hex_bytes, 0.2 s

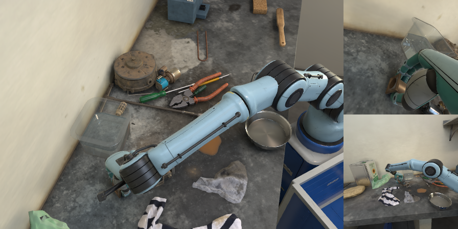R -154 951 526, 0 100 0, -50 0 86, 29, tips 19 31 148, 28 77 149, 8 79 149, -12 48 73, -25 47 66. Camera 1826, 0 77 64, 100 1 0

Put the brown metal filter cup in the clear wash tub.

7FF80974E800800800DEE80080080080080080080080080080280D7DE7F77FD7E7
